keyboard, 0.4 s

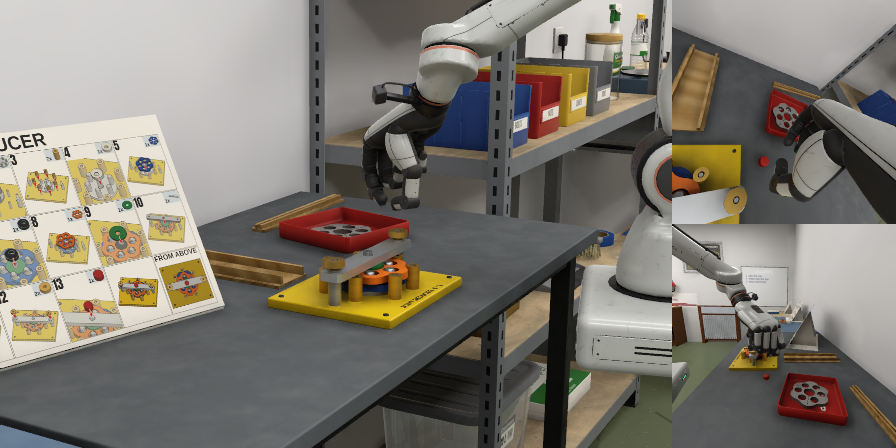R 90 410 1775, 1 100 -2, -47 2 88, 14, tips 24 41 154, 25 90 155, 9 61 104, -14 57 92, -30 55 83. Base. Camera 501, 0 24 97, 100 0 0

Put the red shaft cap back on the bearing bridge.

> f43 w5 z2 thumb 0 -5 3 index -1 7 3 middle 0 0 4 ring 0 0 4 little -1 0 4
